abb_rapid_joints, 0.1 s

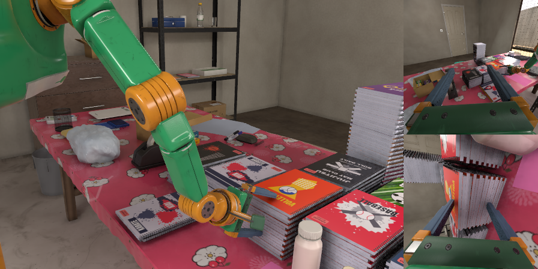R joints -35 44 -21 54 -98 -43 92, 192 -509 663, 71 -54 -46, -35 30 -89, 80. L joints -14 36 24 125 -62 70 -57, 317 107 993, 36 -93 -7, -93 -36 3, 80. Torso joints 745. Camera -487 -476 1070, 94 15 -31, 16 -99 0
T_ROB_R: MoveAbsJ [-34.9,44.0,-20.7,53.6,-98.1,-43.5,91.9], vmax, fine, tool0;
T_ROB_R: g_MoveTo 80.0;
T_ROB_L: MoveAbsJ [-13.9,35.6,24.0,124.5,-61.9,70.3,-57.3], vmax, fine, tool0;
T_ROB_L: g_MoveTo 80.0;
Set_torso [745.5];

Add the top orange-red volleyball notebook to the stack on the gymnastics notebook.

T_ROB_R: MoveAbsJ [-34.5,43.9,-21.0,52.9,-98.4,-43.4,92.5], vmax, fine, tool0;
T_ROB_R: g_MoveTo 79.8;
